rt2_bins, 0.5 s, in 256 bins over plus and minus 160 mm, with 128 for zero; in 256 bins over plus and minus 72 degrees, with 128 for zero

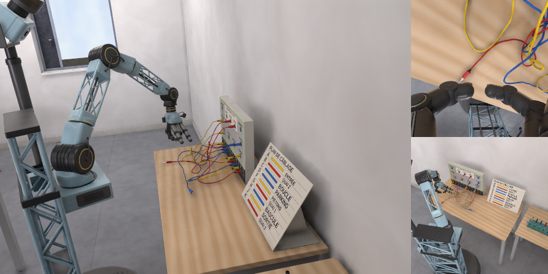R 665 279 141, -5 -16 -99, 14 -98 15, 16, tips 0 -21 158, 30 124 158, 0 19 160, -30 125 157. Base. Camera -82 -1439 888, 45 81 -37, 86 -51 -7

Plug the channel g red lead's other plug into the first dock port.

0 101 135 80 128 121 68 228 128 128 128 128 128 128 128 128 128 128 128 128 128 128 128
